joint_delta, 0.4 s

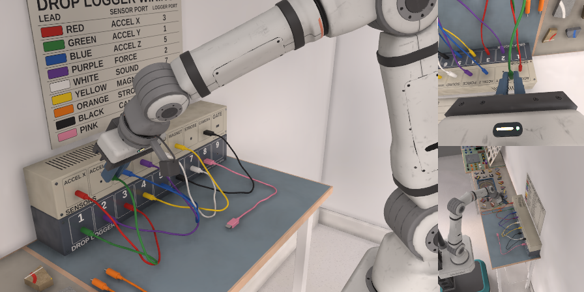R joints -42 12 105 -41 42 70, 545 308 998, 62 -2 -78, 3 100 0, 11. Torso joints 350. Camera -14 752 1340, 54 -75 -39, -81 -58 0

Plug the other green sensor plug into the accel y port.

R552516546467413498489
